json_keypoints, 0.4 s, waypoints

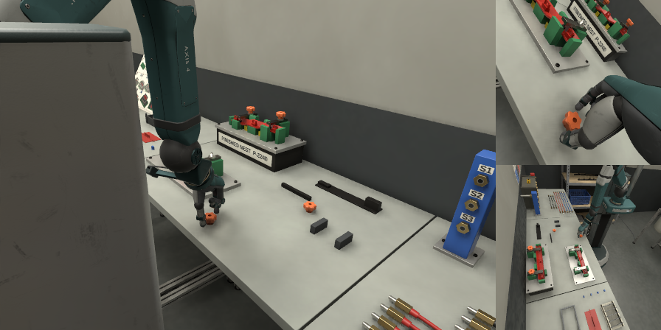R 286 -368 11, 0 0 -100, 50 -87 0, 28, tips 15 17 125, 15 77 126, 6 43 74. Base. Camera -302 -76 445, 75 -51 -42, -55 -83 3
{"arm": {"points": [286.3, -367.6, 130.9, 273.8, -346.7, 11.0, 297.7, -388.5, 10.8], "thumb": [15.0, 17.0, 124.9], "index": [15.5, 77.3, 125.7], "middle": [6.4, 43.1, 73.7]}, "base": [0.0, 0.0, 0.000]}

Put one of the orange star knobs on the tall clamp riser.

{"arm": {"points": [285.2, -367.9, 130.7, 275.3, -351.1, 10.8, 294.1, -384.7, 10.7], "thumb": [15.0, 24.0, 123.9], "index": [15.5, 71.3, 124.7], "middle": [6.4, 43.1, 74.7]}}
